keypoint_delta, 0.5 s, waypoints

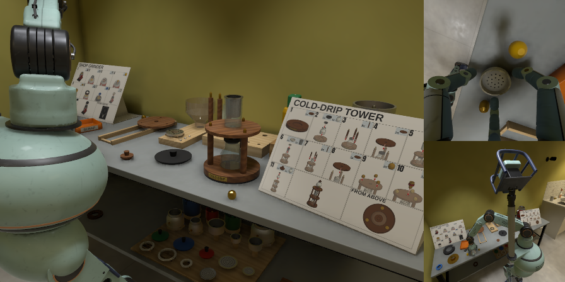R -637 447 1312, 0 100 0, 64 0 77, 72, tips 0 -44 147, 38 22 146, -38 22 146. Base. Camera 473, 0 34 94, 100 0 0

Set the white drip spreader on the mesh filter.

R500508501502500504497499498t500501500i499499500m500500500 B501500500
